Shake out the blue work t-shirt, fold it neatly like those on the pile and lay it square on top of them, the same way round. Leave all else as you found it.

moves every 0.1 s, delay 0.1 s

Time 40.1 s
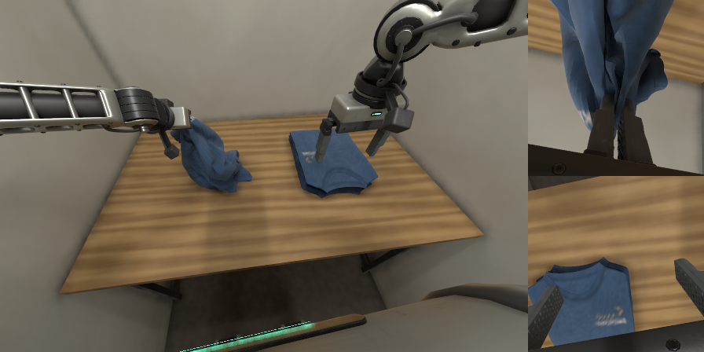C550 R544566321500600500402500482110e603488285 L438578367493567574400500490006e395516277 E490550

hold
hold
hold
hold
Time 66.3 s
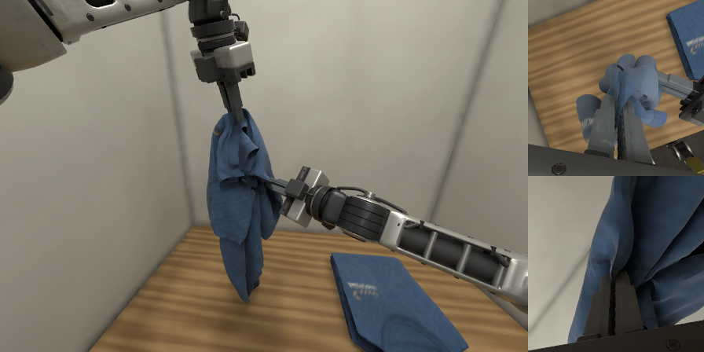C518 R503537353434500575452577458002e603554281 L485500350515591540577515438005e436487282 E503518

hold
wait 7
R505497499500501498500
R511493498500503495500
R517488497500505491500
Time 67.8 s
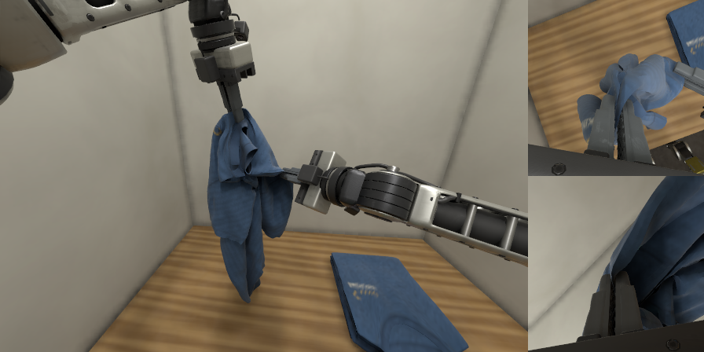C518 R513530352444511582463585463002e608541279 L485500350515591540577515438005e436488283 E503518

R513481499499506487500
R511481500497506487500
R508481499495505487500
R506481499494504487500
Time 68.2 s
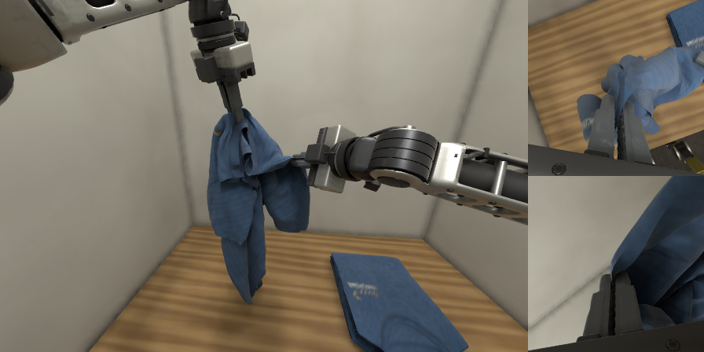C518 R519520352457525586478590463002e607526278 L485500350515591540577515438005e436488282 E503518

R506481500494504487500
R506479500494504487500e488469500
R506478500494504487500
R505477500494504487500
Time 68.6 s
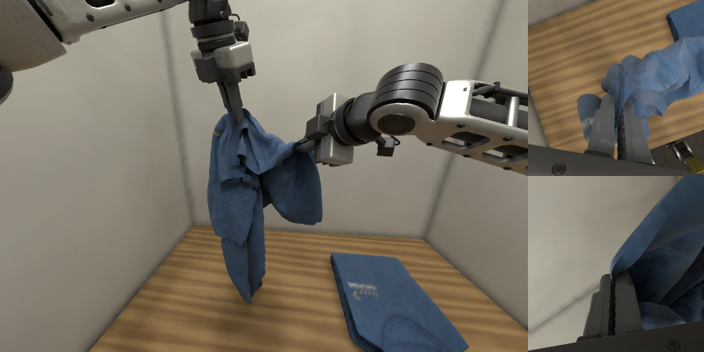C518 R521512351468540586493589456002e602514278 L485500350515591540577515438005e436488282 E503518

R504479500494504488500
R503484499496503491500
R502490499497502494500
R501495500
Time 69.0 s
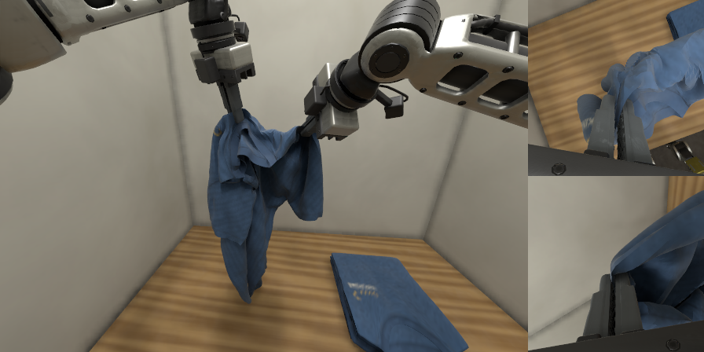C518 R523505351478550584503586450002e596506279 L485500350515591540577514438005e436488283 E503518

hold
hold
hold
hold
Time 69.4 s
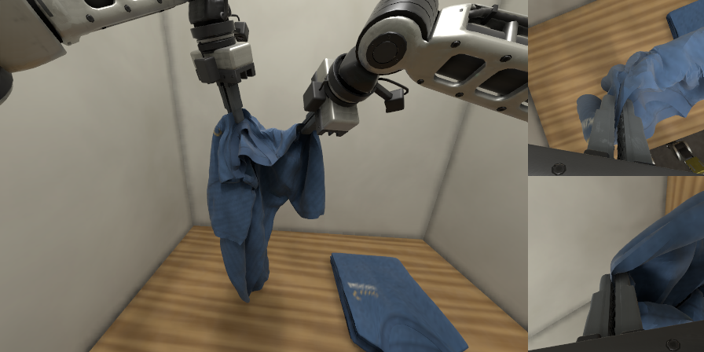C518 R523505351478550584504586449002e595506279 L485500350515591540577514438005e436488283 E503518

hold
hold
hold
hold
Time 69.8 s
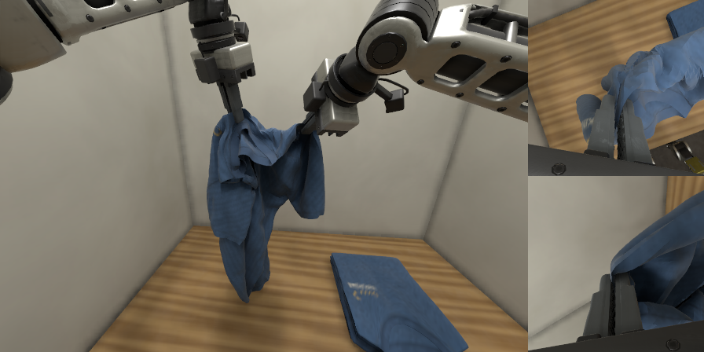C518 R523505351478550584504586449002e595506279 L485500350515591540577514438005e436488283 E503518

hold
hold
hold
hold
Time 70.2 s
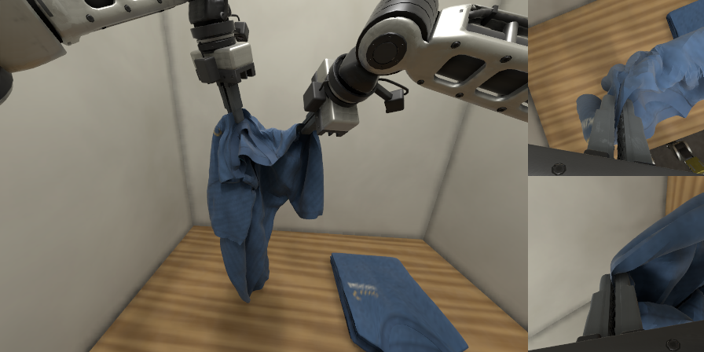C518 R523505351478550584504586449002e595506279 L485500350515591540577514438005e436488282 E503518

hold
hold
hold
hold
L500500500500500500514
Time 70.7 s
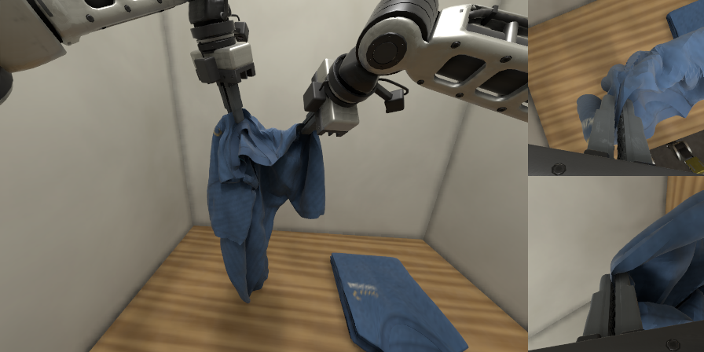C518 R523505351478550584504586449002e595506279 L485500350515591540577514438005e436488282 E503518

L500500500500500500511
L500500499500500500529
hold
R500498500 L499499500500500500536
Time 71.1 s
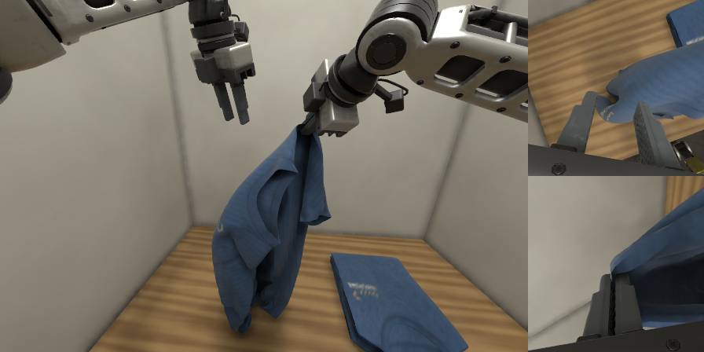C518 R523505351478550584504586449002e595506279 L485500350515591540577515438048e436488282 E503518

R500497500 L497498501501502501500
R500496500 L495498501502504501506
R501491500 L486498505506507503500
R502484500 L476497511509511504503
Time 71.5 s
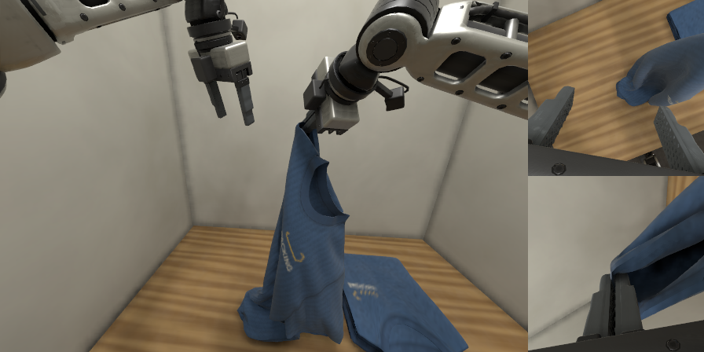C518 R523503352478550584504586449002e595505279 L482499351515589543573519435080e432488282 E503518

R502482500 L473498515510513506500
R502485500500500499500 L477499516510514507500
R503488501501501499500 L484502515509514508500
R504489502 L489503513508514509500
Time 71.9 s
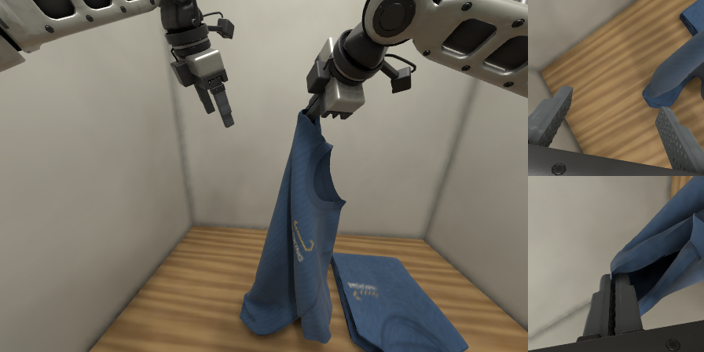C518 R524496352479550584504586450002e593503278 L473499357516584552556535425083e424490282 E503518

R503490504501501500500 L492506512508514509500
R503491506501501499500 L493508513508513509500
R503492507501501499500 L493510514508513509500e491505500
R504493508501501499500 L493511514508514509500
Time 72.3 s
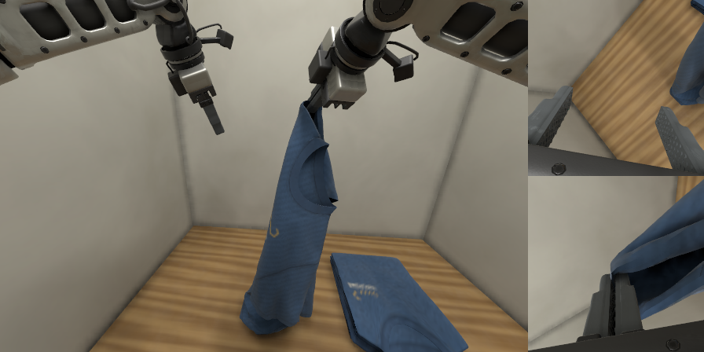C518 R525492354481549585504587451002e591501278 L470502363516580558535551421083e420493282 E503518

R505493509501501499500 L494512513508514510500
R504493510501501499500 L494514513508513510500
R503494510501501500500 L496515513508513509500
R503494509501502500500 L497515512508514509500
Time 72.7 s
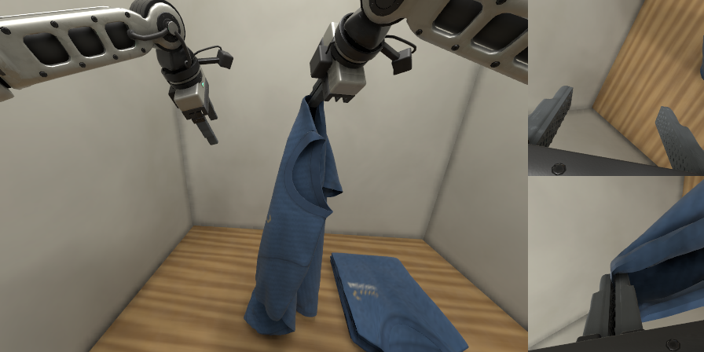C518 R527490358482549586504587451002e589501279 L467508368517575564511563423083e415497283 E503518

R503495508 L498515511508514509500
R503495508501501499500e496496499 L498515510508514509500
R502496507502501499500 L499515509508514510500
R501495506 L500515508507513510500
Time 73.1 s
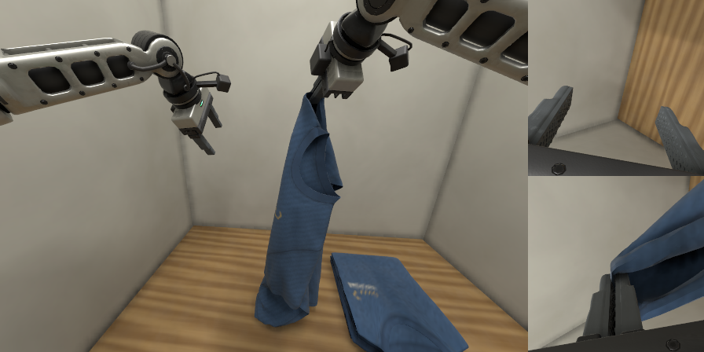C518 R528488361484548586504588452002e588500279 L466513372520570568489571430083e412500284 E503518

R501496505 L500515507507513510500
R501497503500501499500 L500514506508513510500
R500498502 L500513504508513511500
R499498501 L500514504507512511500
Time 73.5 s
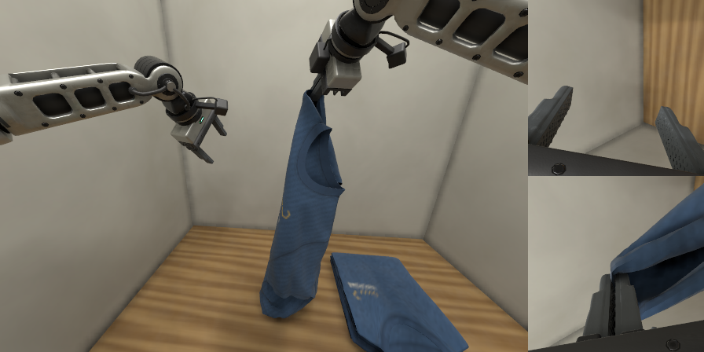C518 R528487363486547587504588453002e586499280 L466519375523566571465574443083e408504284 E503518

R500498502 L500514504507512512500
R500497502 L500514505507512512500
R500497502 L500514504507512512500
R499497501 L500515503508512512500
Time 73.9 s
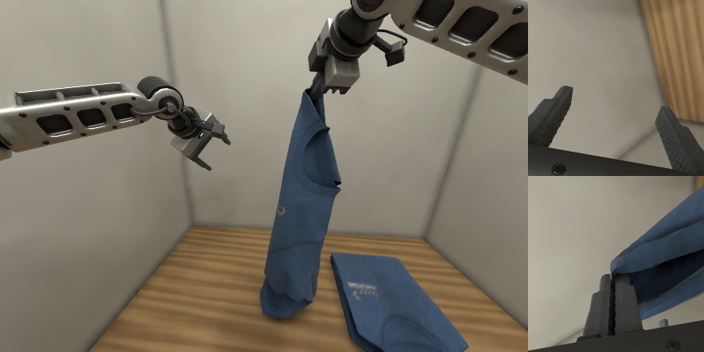C518 R528486364486547587504588453002e585498280 L466526377525562574440570461083e405509285 E503518

R500498501 L501516503508512512500
R500498501 L501516503507512511500
R501498502 L502515503507512511500e496505500
R500498502 L501515503507512512500e496504499
